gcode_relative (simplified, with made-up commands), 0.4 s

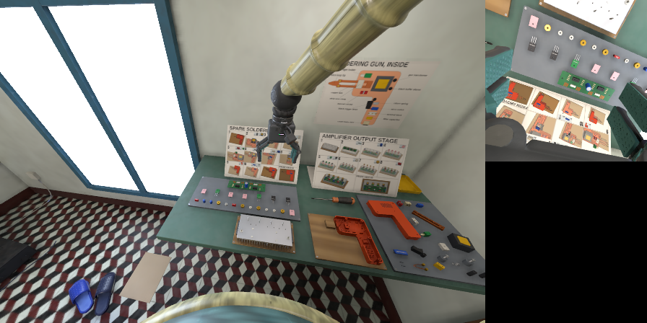R 631 -85 1103, 0 0 -100, 0 100 0, 112. Base. Head 4 38. Camera 137 6 1467, 79 6 -61, 7 -100 0

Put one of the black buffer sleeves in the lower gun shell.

M100 (base) 0.0 0.0 -12.0
